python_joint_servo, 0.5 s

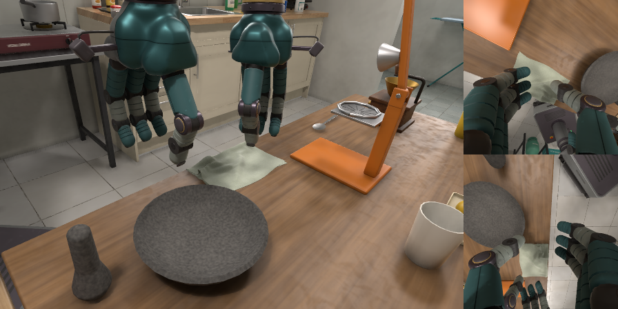R joints 3 52 19 88 -44 54 -95, 749 -71 129, 0 1 -100, -71 70 1, 78, tips 0 -55 232, 37 52 235, 0 51 234, -37 52 235. L joints -12 76 -19 39 7 65 78, 942 39 111, 4 -13 -99, -29 -95 11, 49, tips 0 40 232, 37 -37 235, 0 -38 235, -37 -38 235. Torso joints 80. Camera 863 -561 399, 4 86 -52, 100 -1 7
right.servo_j([0.057, 0.915, 0.334, 1.533, -0.772, 0.940, -1.665])
right.gripper.move(0.078)
right.move_thumb(0.000, -0.055, 0.232)
right.move_index(0.037, 0.052, 0.235)
right.move_middle(0.000, 0.051, 0.234)
right.move_ring(-0.037, 0.052, 0.235)
left.servo_j([-0.218, 1.318, -0.335, 0.676, 0.114, 1.142, 1.355])
left.gripper.move(0.049)
left.move_thumb(0.000, 0.040, 0.232)
left.move_index(0.037, -0.037, 0.235)
left.move_middle(0.000, -0.038, 0.235)
left.move_ring(-0.037, -0.038, 0.235)
torso.move(0.080)

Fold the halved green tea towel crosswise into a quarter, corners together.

right.move_index(0.037, 0.052, 0.234)
right.move_middle(0.000, 0.052, 0.234)
right.move_ring(-0.037, 0.051, 0.234)
left.servo_j([-0.247, 1.325, -0.326, 0.716, 0.016, 1.158, 1.073])
left.move_index(0.037, -0.038, 0.235)
